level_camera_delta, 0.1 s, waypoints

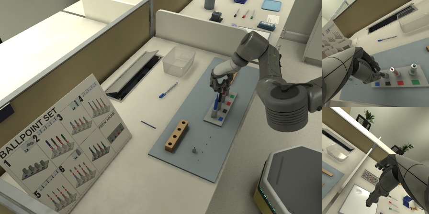R 478 447 1379, 0 100 0, -89 0 46, 104, tips 9 -10 133, 25 112 135, 7 113 135, -11 113 131. L 258 727 882, 16 99 -2, 98 -16 -9, 7, tips 17 -38 135, 26 -61 136, 7 -62 136, -11 -44 71. Base. Camera 865, 0 69 73, 100 -1 0

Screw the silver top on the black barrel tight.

R500500499 L500500500500527500493t501490498i499501499m500505498r500500497 B501500500
